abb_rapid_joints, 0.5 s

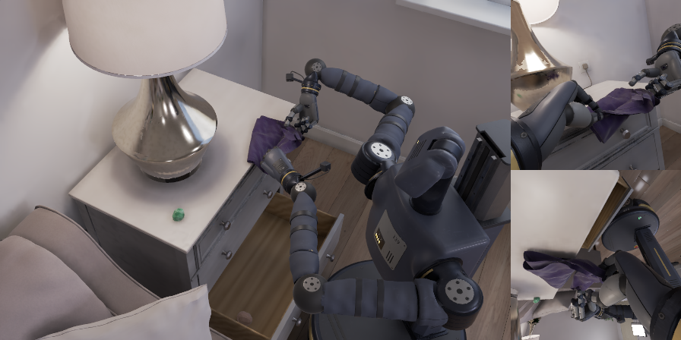R joints 106 137 -88 104 -45 99 -47, 217 -515 774, 79 61 -8, -30 28 -91, 19, tips 15 23 124, 15 71 125, 7 43 74, -10 40 66, -21 39 60. L joints 83 -20 -93 90 11 -32 98, 300 -416 772, -10 -73 -68, -44 64 -63, 0, tips 14 -39 125, 17 -52 126, 6 -45 63, -10 -43 56, -22 -42 51. Torso joints 372. Camera 692 662 2007, -19 -63 -75, -96 28 1
T_ROB_R: MoveAbsJ [105.8,136.7,-87.7,103.6,-44.8,99.4,-47.3], vmax, fine, tool0;
T_ROB_R: g_MoveTo 18.7;
T_ROB_R: Set_thumb [15.2,23.3,124.1];
T_ROB_R: Set_index [14.9,70.7,125.1];
T_ROB_R: Set_middle [6.6,43.3,74.1];
T_ROB_R: Set_ring [-10.0,40.3,66.3];
T_ROB_R: Set_little [-21.2,39.5,59.5];
T_ROB_L: MoveAbsJ [83.4,-19.7,-92.5,89.8,11.2,-31.8,98.4], vmax, fine, tool0;
T_ROB_L: g_MoveTo 0.0;
T_ROB_L: Set_thumb [13.7,-39.1,125.4];
T_ROB_L: Set_index [16.7,-51.6,125.7];
T_ROB_L: Set_middle [6.3,-44.8,62.8];
T_ROB_L: Set_ring [-10.3,-43.0,56.0];
T_ROB_L: Set_little [-22.0,-41.7,50.9];
Set_torso [371.8];

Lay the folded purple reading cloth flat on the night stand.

T_ROB_R: MoveAbsJ [106.3,145.6,-85.5,112.3,-43.6,101.3,-45.7], vmax, fine, tool0;
T_ROB_R: g_MoveTo 18.6;
T_ROB_R: Set_thumb [15.2,23.4,124.1];
T_ROB_R: Set_index [14.8,70.1,124.6];
T_ROB_R: Set_middle [6.5,43.4,74.3];
T_ROB_R: Set_little [-20.9,39.6,59.5];
T_ROB_L: MoveAbsJ [82.6,-19.7,-92.8,89.7,10.4,-31.7,98.4], vmax, fine, tool0;
T_ROB_L: Set_thumb [17.8,-68.5,112.5];
T_ROB_L: Set_index [21.9,-24.0,112.0];
T_ROB_L: Set_middle [6.3,-44.8,62.7];
T_ROB_L: Set_ring [-10.8,-42.6,55.6];
T_ROB_L: Set_little [-21.6,-41.7,50.7];
Set_torso [376.5];
